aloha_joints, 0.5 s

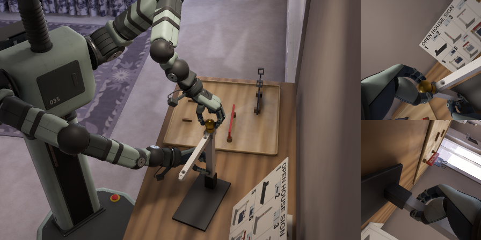R joints 81 -21 40 62 -19 24 -142, 503 278 834, 84 34 -42, -37 93 0, 19, tips 12 23 105, 20 54 106, 4 54 106, -9 36 47. L joints 141 34 44 113 72 4 15, 509 276 1043, 0 -1 -100, -80 -60 1, 28, tips 13 -18 105, 20 -60 105, 5 -59 106, -8 -33 56. Torso joints 737. Base. Camera 1237 -424 1918, -59 48 -65, 66 75 -5
[2.460, 0.595, 0.762, 1.978, 1.252, 0.063, 0.253, 0.35, 0.013, -0.018, 0.105, 0.020, -0.060, 0.105, 0.005, -0.059, 0.106, -0.008, -0.033, 0.056, 1.409, -0.362, 0.701, 1.085, -0.327, 0.411, -2.471, 0.24, 0.012, 0.023, 0.105, 0.020, 0.054, 0.106, 0.004, 0.054, 0.106, -0.009, 0.036, 0.047, 0.737, 0.000, 0.000, 0.000]

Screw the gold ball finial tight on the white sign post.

[2.465, 0.602, 0.760, 1.985, 1.242, 0.069, 0.226, 0.14, 0.014, -0.032, 0.102, 0.020, -0.054, 0.105, 0.005, -0.052, 0.103, -0.008, -0.033, 0.053, 1.411, -0.360, 0.700, 1.087, -0.328, 0.412, -2.472, 0.05, 0.013, 0.038, 0.100, 0.019, 0.045, 0.103, 0.004, 0.045, 0.102, -0.009, 0.036, 0.047, 0.737, 0.000, 0.000, 0.000]
